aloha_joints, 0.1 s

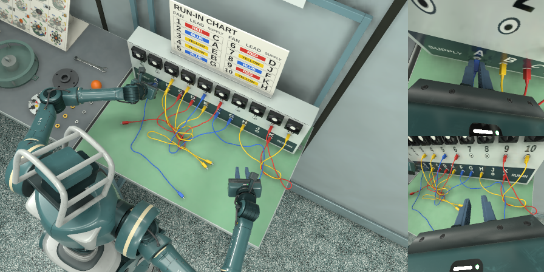R joints 83 110 -77 120 -62 39 -27, 417 -410 213, 76 39 -53, 46 -89 0, 24. L joints 74 28 -81 86 -143 68 66, 647 115 60, 70 0 -71, 0 -100 0, 11. Torso joints 359. Base. Camera -130 -476 1593, 39 16 -90, 47 -88 4
[1.299, 0.487, -1.421, 1.506, -2.502, 1.187, 1.145, 0.10, 1.446, 1.922, -1.345, 2.101, -1.090, 0.687, -0.465, 0.22, 0.359, 0.000, 0.000, 0.000]

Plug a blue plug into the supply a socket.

[1.300, 0.470, -1.420, 1.460, -2.501, 1.163, 1.125, 0.00, 1.445, 1.918, -1.344, 2.098, -1.092, 0.687, -0.464, 0.22, 0.359, 0.000, 0.000, 0.000]
